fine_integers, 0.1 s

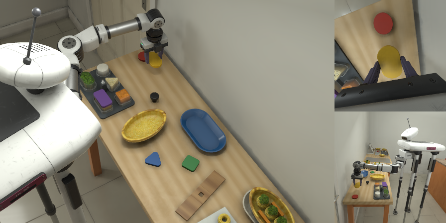R 799 203 84, 0 0 -100, 96 -27 0, 55. Base. Camera -113 -763 1418, 45 42 -79, 73 -69 5
79888,20268,8448,-25059,-18939,-28,5482,0,0,0

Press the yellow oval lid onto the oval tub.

76459,21782,10548,-24893,-19157,-28,4178,-6,9,0
